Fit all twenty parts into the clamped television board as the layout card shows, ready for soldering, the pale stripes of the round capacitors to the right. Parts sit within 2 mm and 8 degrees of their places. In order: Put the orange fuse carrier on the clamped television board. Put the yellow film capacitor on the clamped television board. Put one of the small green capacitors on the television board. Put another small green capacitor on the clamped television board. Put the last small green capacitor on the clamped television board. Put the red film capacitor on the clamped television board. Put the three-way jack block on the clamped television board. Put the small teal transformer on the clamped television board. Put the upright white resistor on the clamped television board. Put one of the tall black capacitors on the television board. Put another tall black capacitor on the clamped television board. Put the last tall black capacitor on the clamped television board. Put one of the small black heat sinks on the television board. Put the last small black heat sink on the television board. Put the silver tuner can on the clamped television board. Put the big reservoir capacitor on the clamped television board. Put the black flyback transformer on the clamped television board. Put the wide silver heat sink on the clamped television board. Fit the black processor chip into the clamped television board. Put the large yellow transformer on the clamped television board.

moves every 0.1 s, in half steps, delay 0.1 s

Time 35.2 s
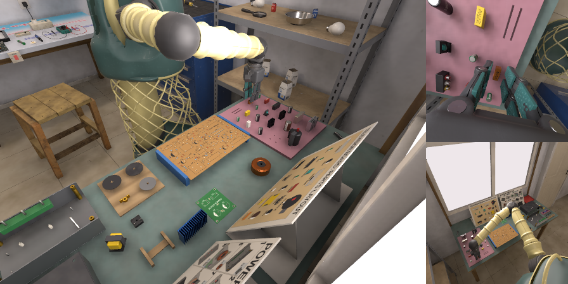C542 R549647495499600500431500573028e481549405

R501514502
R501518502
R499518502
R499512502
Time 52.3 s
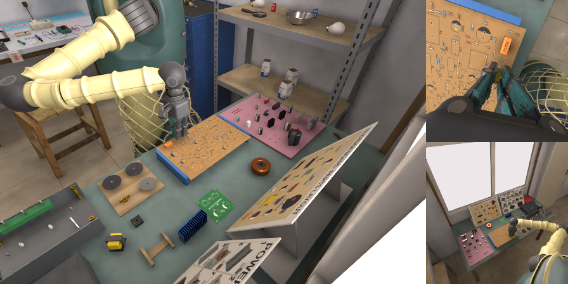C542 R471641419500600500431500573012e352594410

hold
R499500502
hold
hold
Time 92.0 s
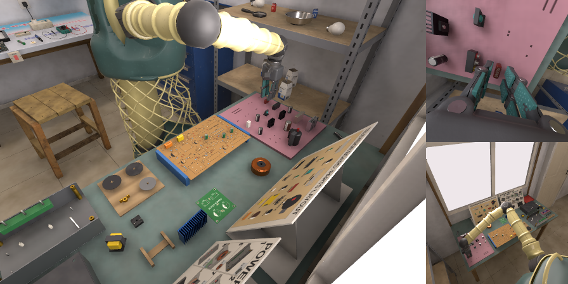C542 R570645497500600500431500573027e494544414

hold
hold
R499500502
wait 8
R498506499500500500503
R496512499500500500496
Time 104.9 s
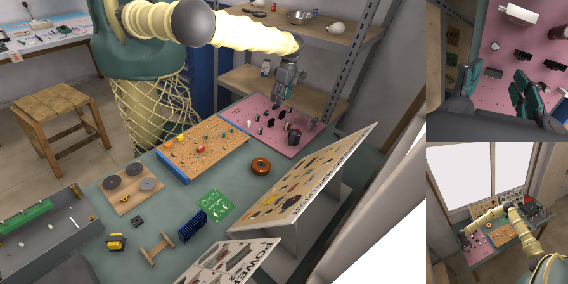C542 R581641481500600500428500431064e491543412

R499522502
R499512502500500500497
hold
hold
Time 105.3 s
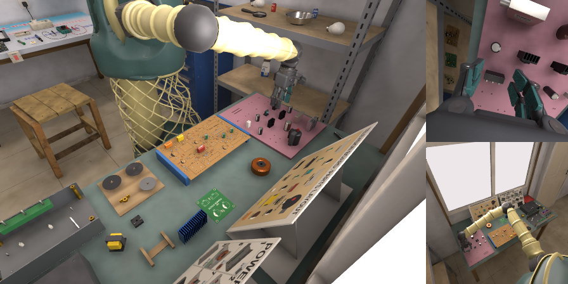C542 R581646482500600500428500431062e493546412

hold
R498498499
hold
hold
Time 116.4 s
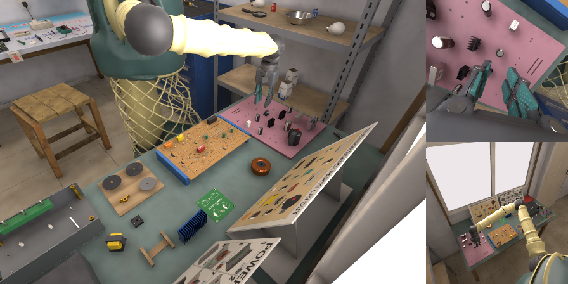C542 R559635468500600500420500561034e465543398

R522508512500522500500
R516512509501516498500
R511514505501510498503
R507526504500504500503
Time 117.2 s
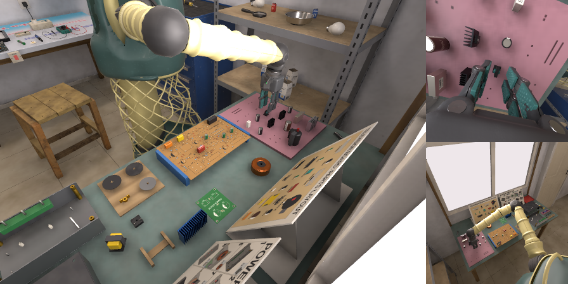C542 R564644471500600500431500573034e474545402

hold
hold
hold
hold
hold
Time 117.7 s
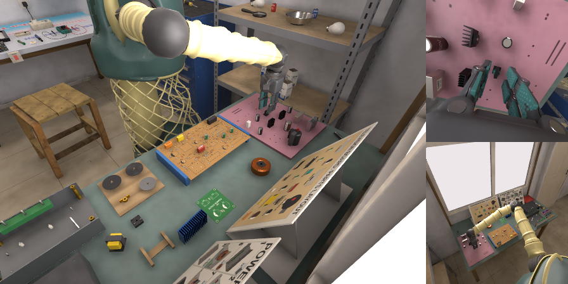C542 R564645471500600500431500572034e475546402

hold
R500504500500500500503
R500510500500500500495
R501520502
R501524504500500500496
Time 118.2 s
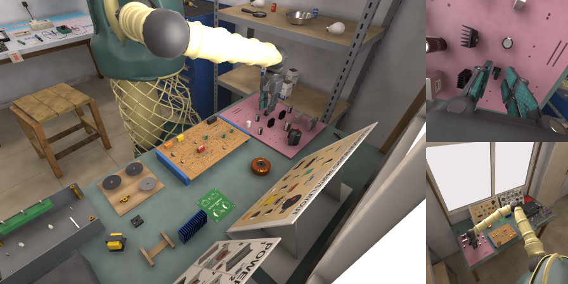C542 R564647470500600500431500572028e475547402

R499522504
R500516500
R500508500
hold
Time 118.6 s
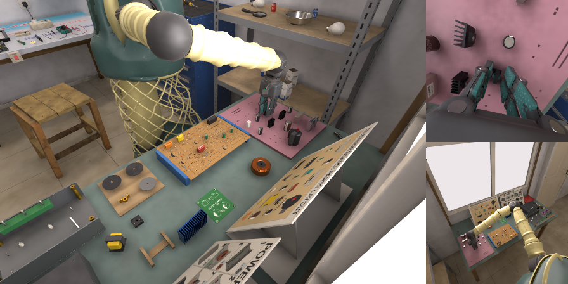C542 R565651471500600500431500572027e476548402

R499500502500500500480
hold
hold
hold
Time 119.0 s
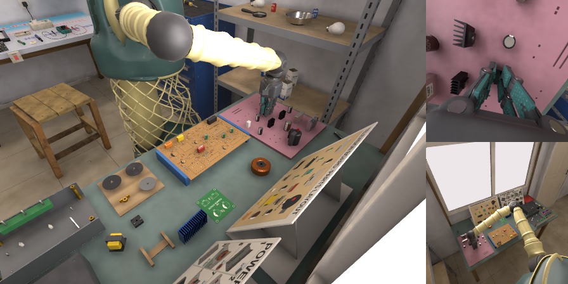C542 R565651471500600500431500572015e476548402

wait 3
R498492499
R498482499
R498468499
R498456501
R496446499
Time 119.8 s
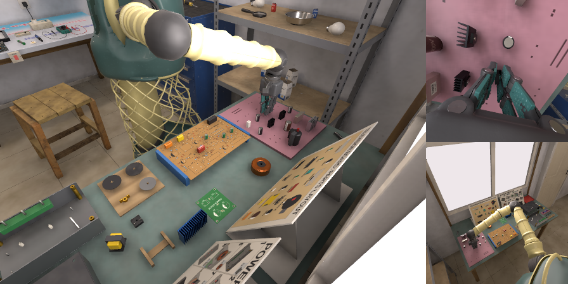C542 R564648471500600500431500573012e475547402

R495444496
R483452487
R472464475
R457480459e439510473
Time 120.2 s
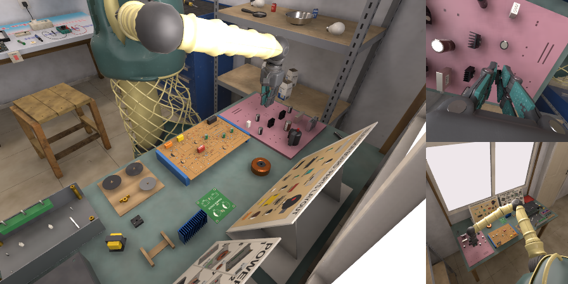C542 R562637469500600500431500572012e470543401

R447492446
R433500436
R426500431
R421500432
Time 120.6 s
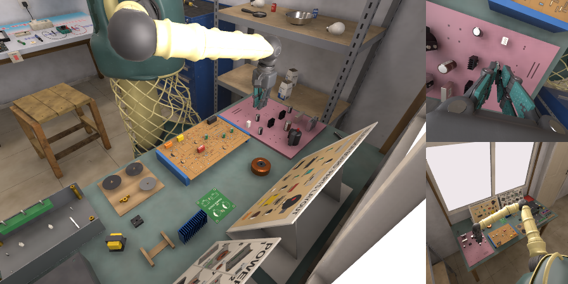C542 R551634458500600500431500572012e453546394

R421502432
R424502431
R424500429
R424498429
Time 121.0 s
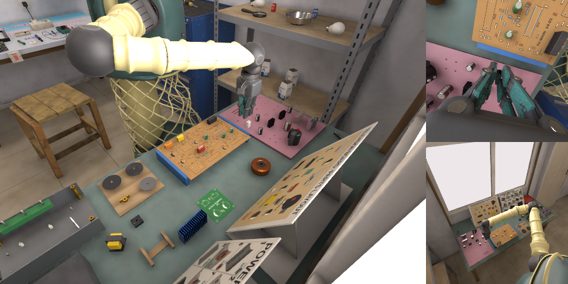C542 R534634443500600501431500572012e429553389

R424494429498500501500
R426494431
R428496432
R436500441
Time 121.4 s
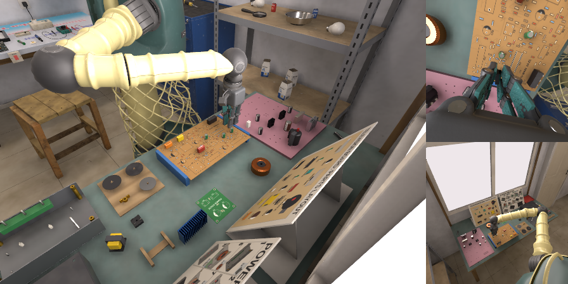C542 R518634427500600500431500572012e404565389

R446502450
R460506464
R472512475
R482522483
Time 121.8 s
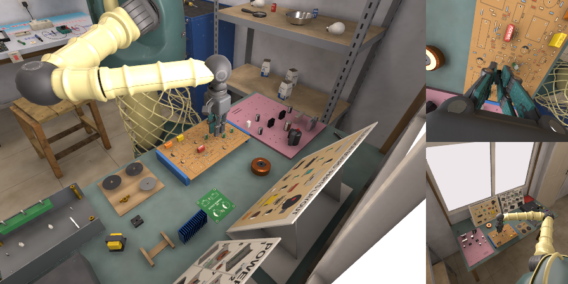C542 R506634416500600500431500572012e388575392

R489530489
R495528495
R500520500
R501510502
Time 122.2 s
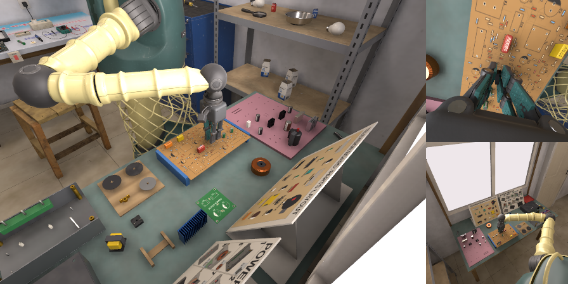C542 R503640414500600500431500572012e385578393

hold
hold
hold
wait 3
R500500500500502500500
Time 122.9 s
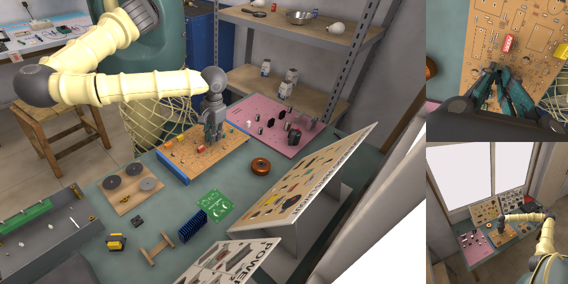C542 R503642414500600500431500572012e385577393

R502500501500504500500
R502500501500508500500
R502498501500512500500
R500498500500514500500
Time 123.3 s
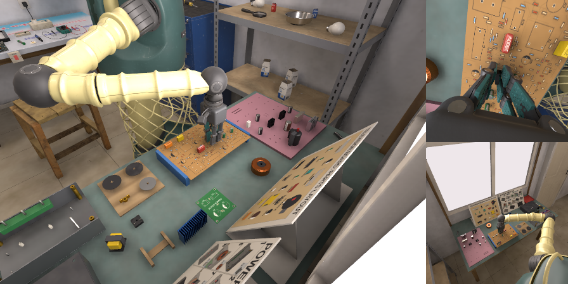C542 R504642413500600500434500576012e385577393

R499498502500516500500
R499500502500516500500
R501500502500516500500
R502500501500514500500
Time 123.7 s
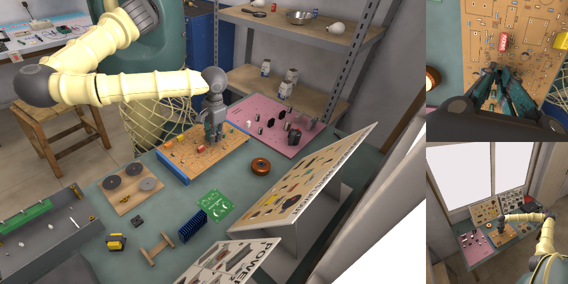C542 R504642413500600500444500583012e385577393

R500500500500512500500
R499500502500510500500
R499498502500506500500
hold
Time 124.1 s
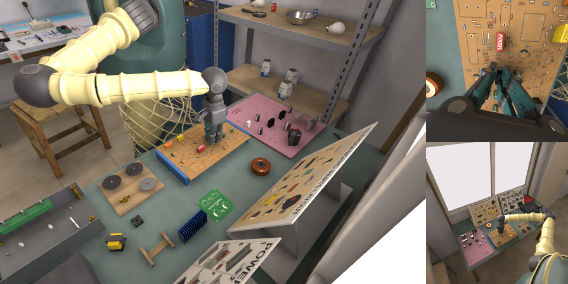C542 R504642413500600500451500587012e385577393

hold
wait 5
R499502502
R499506502
R499508502
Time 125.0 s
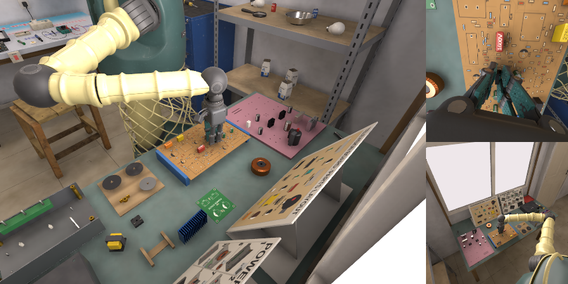C542 R504642413499600500451500587012e385577393

R499508502
R499510502
R499512502500500500500
hold
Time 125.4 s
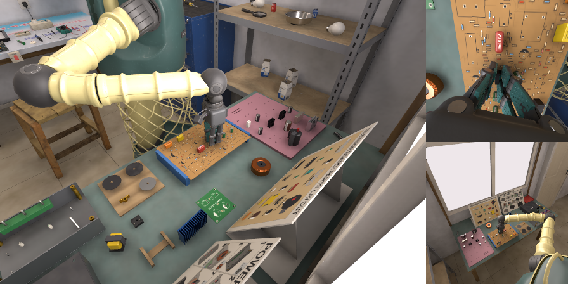C542 R504643414500600500452500588012e385577393

hold
hold
hold
R501502502500500500516
hold
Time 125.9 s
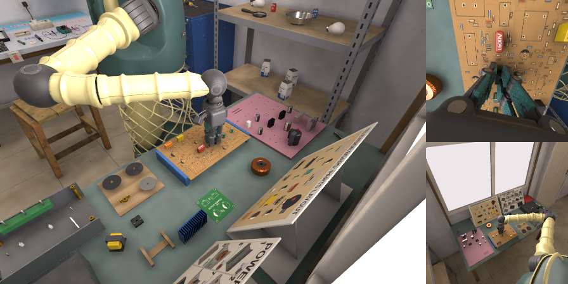C542 R504644414500600500452500588012e385577393

hold
hold
hold
hold
hold
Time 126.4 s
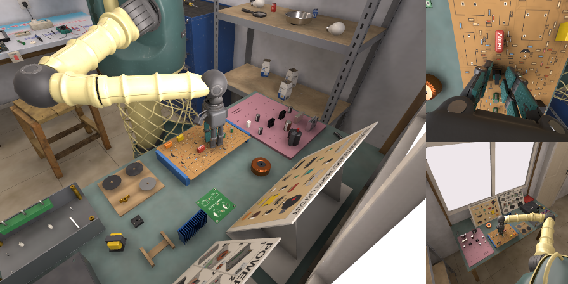C542 R504644414500600500452500588029e386577393

R500492500
R500482500
R500474500
R500472500
R500470500
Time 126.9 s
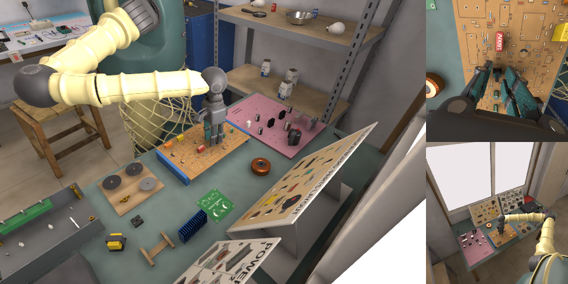C542 R504641413500600500452500588029e385577393

R501470502
R511474511500498500500
R523482523500496500500
R538492535499494502500
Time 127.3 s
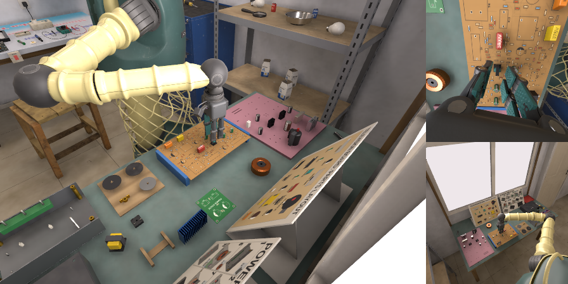C542 R505635414500600500451500587029e386577393

R550498545499492502500
R564498555500488500500
R572498564501486498500
R572498568501486498500e600448491
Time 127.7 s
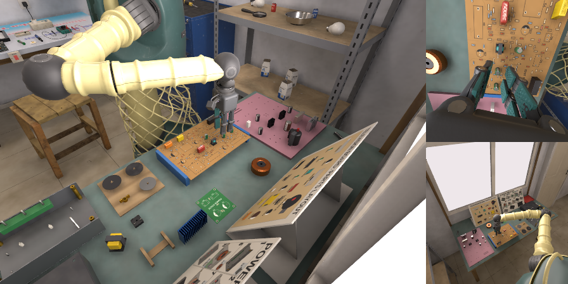C542 R515634423499600500446500584029e400567389

R570498569500488500500
R568496569500488500500
R569494567501486498500
R562498561502488499500
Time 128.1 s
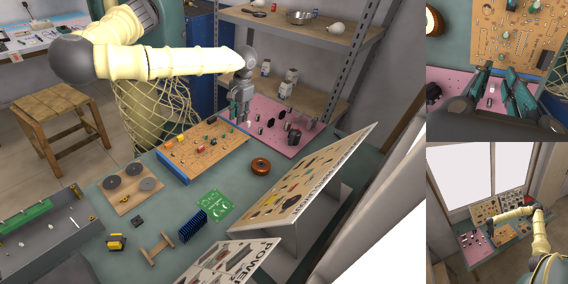C542 R530634438499600499438500579029e423556388

R551504549502490499500
R536512535501492498500
R525520523
R517530515501498498500e526508503
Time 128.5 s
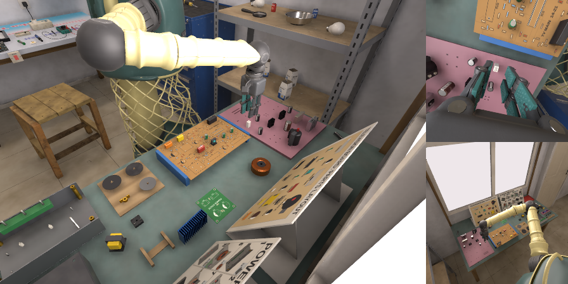C542 R541635448499600499432500573029e440549391

R510536509
R503532505
R501520502
R499510502
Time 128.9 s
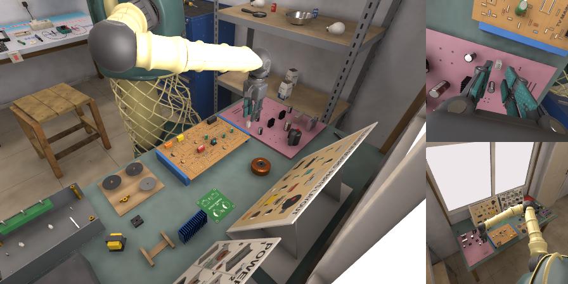C542 R544642451500600500431500573029e445550391

hold
hold
hold
hold
hold
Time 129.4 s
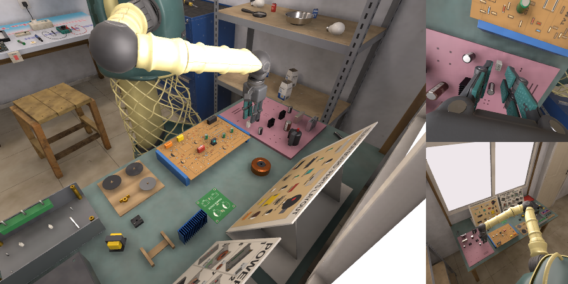C542 R544643451500600500431500573029e445551391

hold
R500504500500500500503
R500510500500500500495
R500518500
R502524501500500500490
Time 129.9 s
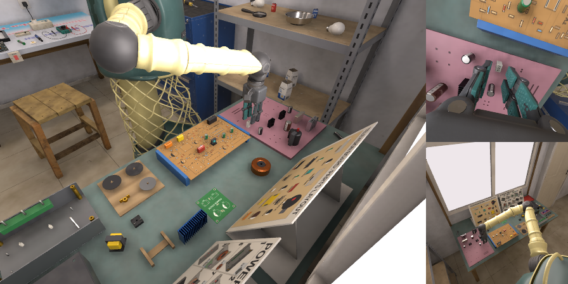C542 R544645451500600500431500573025e445551391

R502520501
R500514500
hold
hold
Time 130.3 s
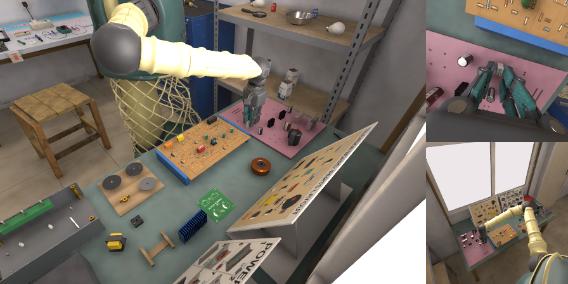C542 R544649450500600500431500573022e447552392

R499498502500500500486
hold
hold
hold
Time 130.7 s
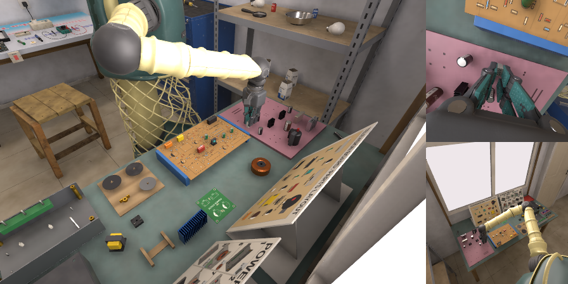C542 R544649450500600500431500573011e447552392

R499500502500500500496
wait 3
R500492500
R500480500
R500464500
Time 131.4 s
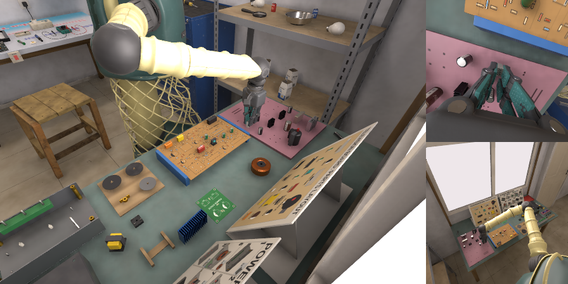C542 R544649450500600500431500573011e446552392

R499450502
R496440501
R490442497
R473456492
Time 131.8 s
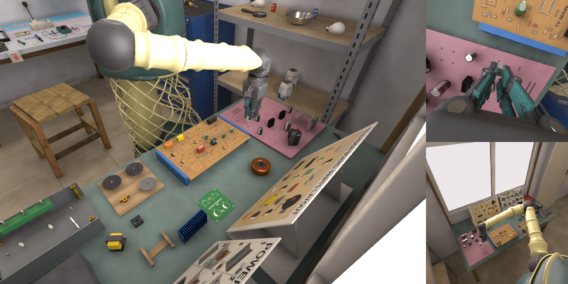C542 R543639450500600500431500573011e443549391

R454472485
R433486479
R418496475
R406502472
